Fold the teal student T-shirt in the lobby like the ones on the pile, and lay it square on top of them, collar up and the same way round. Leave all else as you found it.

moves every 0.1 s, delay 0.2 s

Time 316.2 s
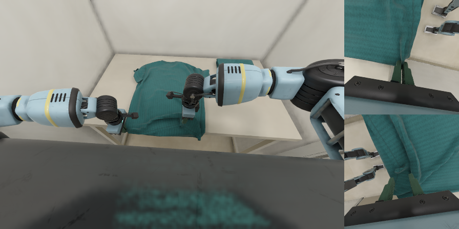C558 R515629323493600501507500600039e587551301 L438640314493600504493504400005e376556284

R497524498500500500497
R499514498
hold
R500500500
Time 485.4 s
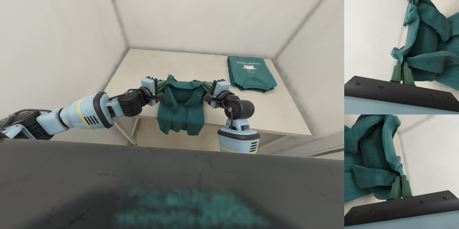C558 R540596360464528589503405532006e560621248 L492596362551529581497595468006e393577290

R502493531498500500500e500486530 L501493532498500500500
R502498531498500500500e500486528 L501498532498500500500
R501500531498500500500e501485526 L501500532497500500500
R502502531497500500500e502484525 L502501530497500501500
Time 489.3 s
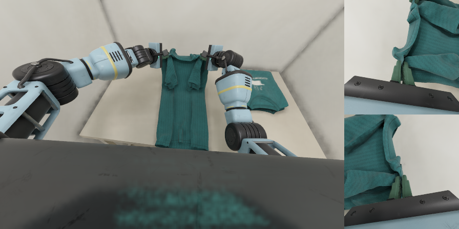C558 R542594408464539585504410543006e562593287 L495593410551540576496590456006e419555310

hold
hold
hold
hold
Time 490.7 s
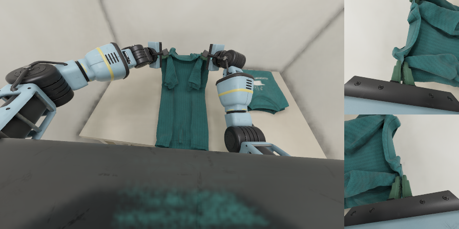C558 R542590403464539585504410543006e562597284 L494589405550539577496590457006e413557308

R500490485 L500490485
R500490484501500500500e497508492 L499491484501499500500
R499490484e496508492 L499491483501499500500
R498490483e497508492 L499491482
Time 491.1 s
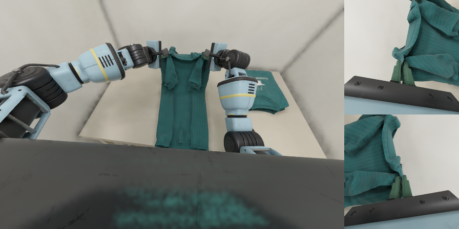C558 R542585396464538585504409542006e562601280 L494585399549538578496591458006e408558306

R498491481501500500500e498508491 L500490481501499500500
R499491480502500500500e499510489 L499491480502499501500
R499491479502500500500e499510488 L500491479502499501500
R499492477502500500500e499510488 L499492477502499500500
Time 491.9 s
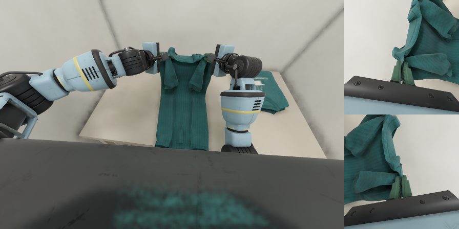C558 R541577378464533587504407537006e560609270 L493577380546535582497593462006e398559301

R499497475503500500500 L499498475502499500500
R499500475 L499501475
R499502475 L499503475501500500500
R499506475e497511479 L499507474
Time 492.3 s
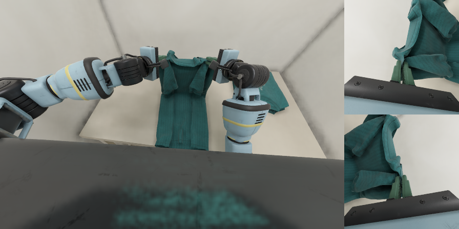C558 R540575367464530588503406534006e560614263 L493575369545532583497594466006e395562298

R499508474501500500500e496512476 L499509474501499500500
R498510474e498512473 L499511474
R499513475e500511471 L499513474
R499514475501500500500e500510469 L499514475501500500500
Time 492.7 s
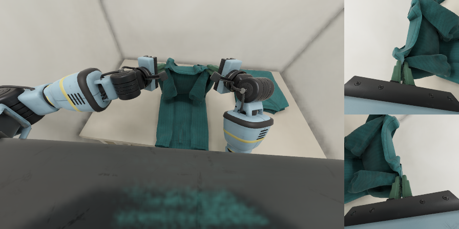C558 R540578355464530588504406533006e559619252 L492578357544531584497594467006e392566295

R498516475e500510467 L499517475
R498517475501500500500e500509466 L499517476
R498517476e500507465 L499517476501499500500
R498517477e500505464 L499517476
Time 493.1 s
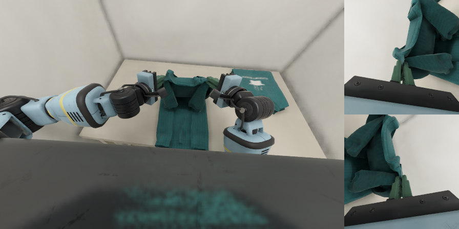C558 R539585344464529589504405532006e559623238 L492585346545530584497595468006e390572291

R499517478501500499500e501503465 L499516477501500500500
R499517478e501502465 L498516478
R498516478501500500500e502501465 L499517478501500501500
R498515479e502499466 L500515479
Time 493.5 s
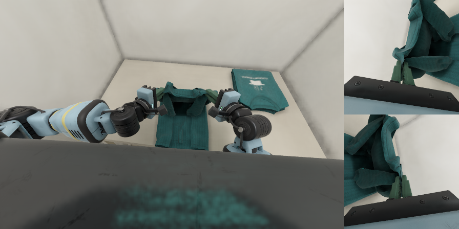C558 R538592334464528589503405531006e559625222 L491593336544529585498595469006e390579287

R499516481501500500500e503497466 L500517481501500500500
R500517482e504495467 L499517482
R500518482501499500500e506494468 L499518482501500500500
R500518483e505494469 L499517483
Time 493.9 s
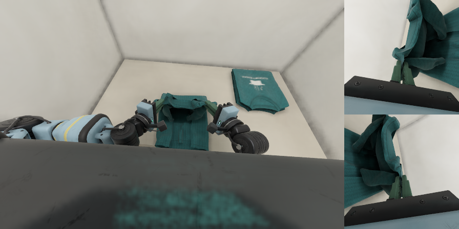C558 R538599325464527590503405530006e561624207 L491600327544528585497595470006e390585283

R500518484501500500500e499492470 L500517483
R500517485e494492472 L500517484501500500500
R500517485501500500500e496492474 L499516485
R500516486501500500500e496491477 L499516486501500500500e501509492
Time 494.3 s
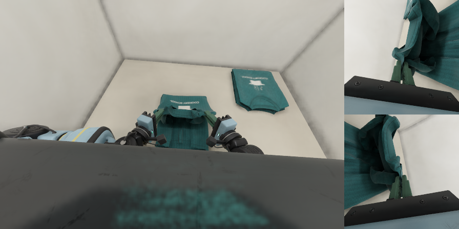C558 R538607317464525590503404528006e560621195 L491607319544527586497596471006e390590278

R499515487e495491479 L499515487e501507493
R499514488501500500500e499491481 L499514487501500500500
R499514488502500499500e506492483 L499514488
R499514489e510493485 L500513489501500500500
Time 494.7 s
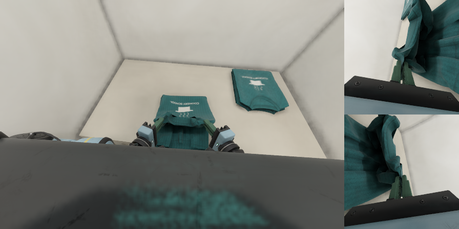C558 R537614311464525590503404527006e559617185 L490614313544526586497596473006e390593274

R499513490501500500500 L500513490
R500511491 L499512491501500500500
R499512491501500500500 L499511491502500499500
R499510492 L499510491
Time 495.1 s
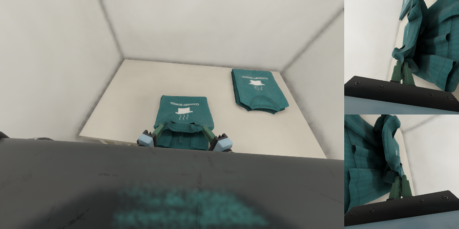C558 R537620306464523590502403525006e564614179 L490620308544525586497596474006e390597271

R500509493501500500500 L499509493
R500506496 L500506496
hold
hold
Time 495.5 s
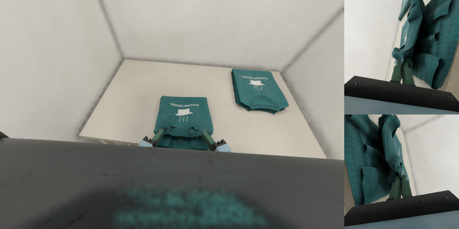C558 R537624303464522591502403524006e568612177 L490624305544523587498597475006e390599268

hold
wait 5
B497500500
B486500500
B471500500
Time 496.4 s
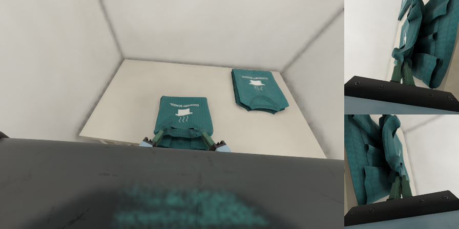C558 R537624303464522591502403524006e567612176 L490624305544523587498597475006e390599268

B460500500
B458500500
B467500501
B484500501
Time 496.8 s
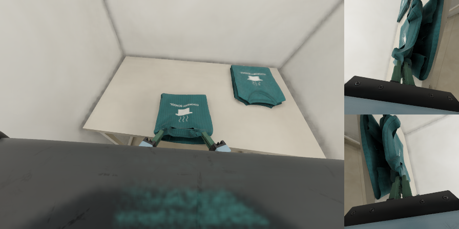C558 R537624303464522591502403524006e568612178 L490624305544523587498597476006e390599269

hold
hold
hold
hold
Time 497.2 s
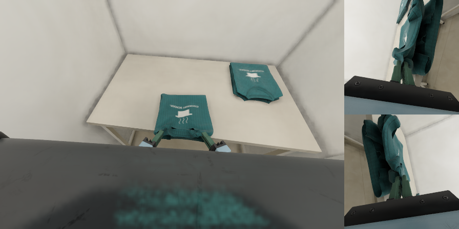C558 R537624303464522591502403524006e567612176 L490624304544523587498597475006e390598267

hold
hold
hold
hold
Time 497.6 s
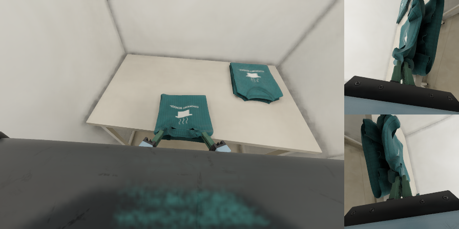C558 R537624303464522591502403524006e567612177 L490624305544523587498597475006e390599268

hold
hold
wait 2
R500503500501500500500 L500503500501500500500
R500506499502500500500 L500505500502500500500
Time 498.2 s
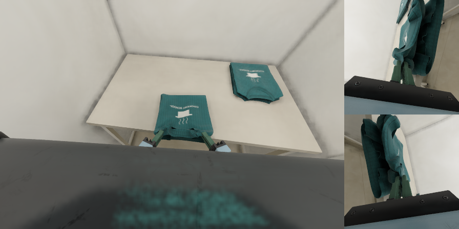C558 R537624303464522591502403524006e567612176 L490624305544523587498597475006e390599268

R500508499503500500500 L500507499503500500500
R500508499503500500500 L500508499503500500500
R500509499504500499500 L500510499503500500500
R500509498504500499500 L499510498504500499500
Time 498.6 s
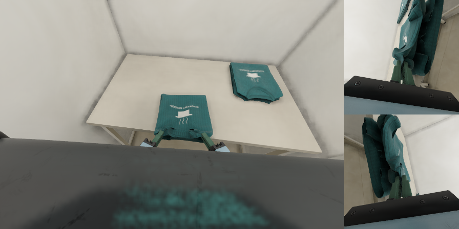C558 R537627303464519591502402521006e572612177 L490627304544520588498598479006e391600267

R500510497504500500500 L499510497504500500500
R500510496504501500500 L499510497504500500500
R500509496504501499500 L499510496504500500500
R499509495504500499500 L499509495504500500500
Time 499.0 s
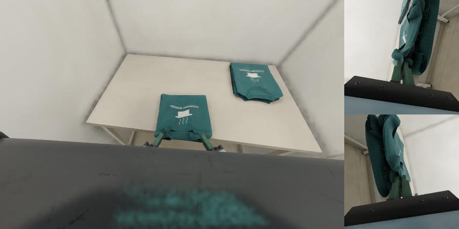C558 R537631302464514592502401515006e580611178 L490631304544515589498599484006e392602265

R499508494504500500500 L500508495504500499500
R499507493504500500500 L501507495503500499500
R500505494 L500505495503500500500
R500504495502500500500 L499504495
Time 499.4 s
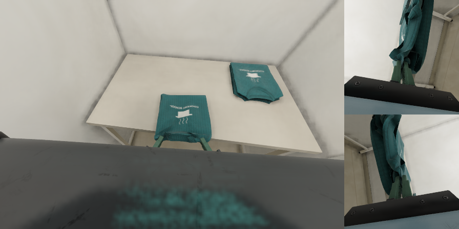C558 R537635299465509593501400510006e586610180 L489635302544509589499600490006e393604263

L499503497501500500500
L500501499
hold
hold
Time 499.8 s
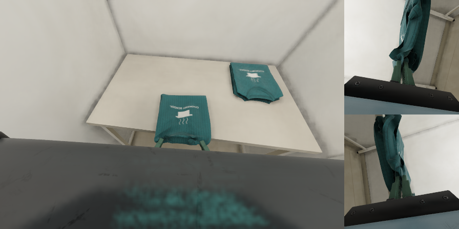C558 R536636297465506593501400507006e588610180 L489637300544507589499600493006e394605262

hold
R500500497 L500500498
R500501495501500500500 L499501496
R499501493 L499501494501500500500
R499501492501500499500 L499501493e501501500
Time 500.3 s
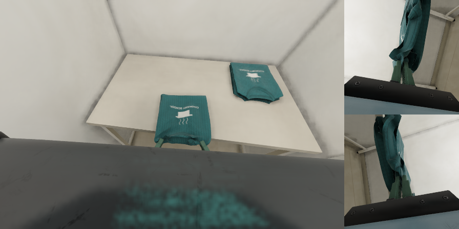C558 R537637296465506593501400507006e589609180 L489637299544507589499600493006e394605261

R499501493 L499501494501500500500
R499501494501500500500 L499500496
L500500497
hold
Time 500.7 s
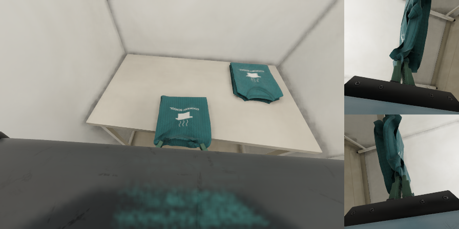C558 R536637293465505594500400506006e590608178 L489637297544505589499600494006e394605261

hold
hold
L500499500500500500512
L500498500500500500527
L500497500
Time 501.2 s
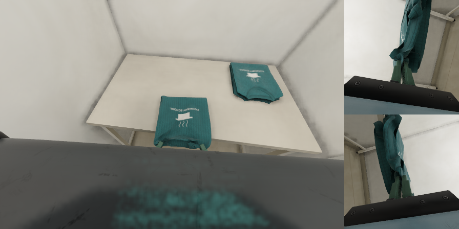C558 R536637293465505594500400505006e590608178 L489637296544506589499600494013e394605261

L499497499500500500507
L498498497
L496499493
L495500491
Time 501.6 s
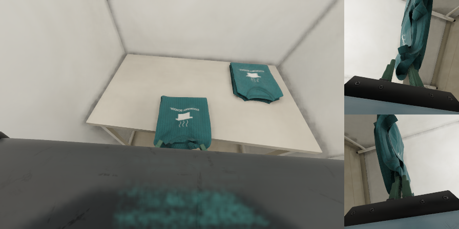C558 R536637293465505594500400505006e590608178 L488636296544506589499600494034e393605261

L495500490501500500504
L495500489
L494500489500500500507
L495500489501500500500
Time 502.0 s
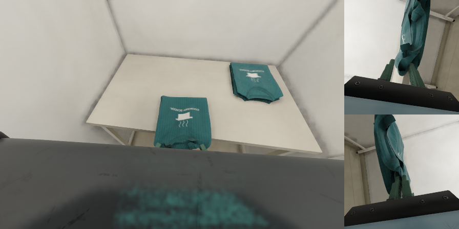C558 R536637293465505594500400505006e590608178 L486636291544505589499600495038e392605258

L496501490503499499510
L496502491505499499500
L496504492506499499509
L497506493507499499500
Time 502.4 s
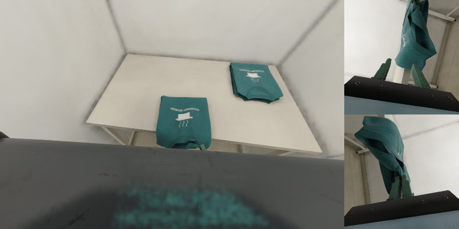C558 R536637293465505594500400505006e590608178 L484636287544501590500600499055e391606255

L498508494507499500508e508506498
L499508495505499500500e509506499
L499508496505499499505
L499508497504499499500
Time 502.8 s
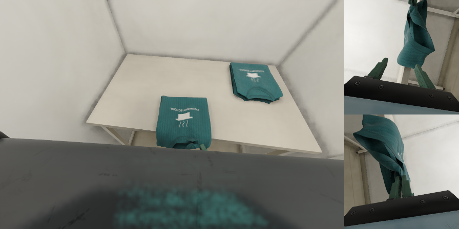C558 R536637293465505594500400505006e590608178 L483639284542492590501600508072e394608254

L499506498503499500500
L500503499
L500502500501500500500
hold
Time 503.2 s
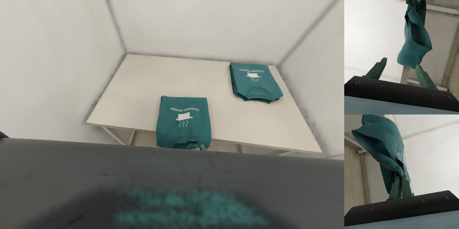C558 R536637293465505594500400505006e590608178 L483642283541487590501599513077e396610253

L500500500
hold
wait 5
L499507499502500500503
L497513498504500499507
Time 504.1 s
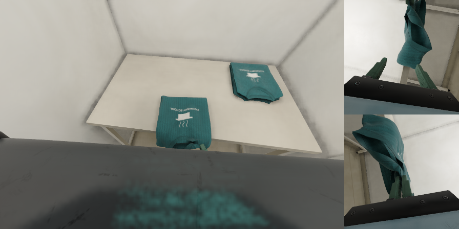C558 R536637293465505594500400505006e590608178 L483642283541487590501599514077e396610253

L497517497506499499500
L497518497507499499505
L497518498508500499500
L496517498508500499506
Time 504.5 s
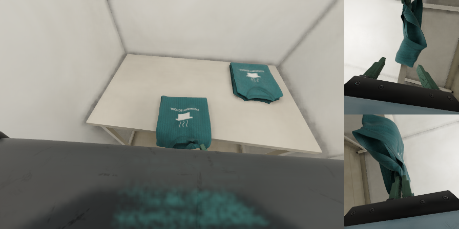C558 R536637293465505594500400505006e590608178 L481649282540479589502597522089e401613251

L497514499508499499500
L498510500509499499503
L499505501508499499500
L500501504507499500500
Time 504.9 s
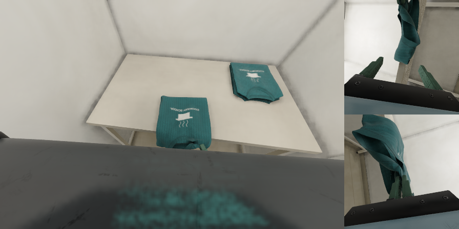C558 R536637293465505594500400505006e590608178 L480655281539466585504593535098e408617249

L502498510506499500500
L503497515505499499500
L504497518504499499500e509500511
L504497519504499499503
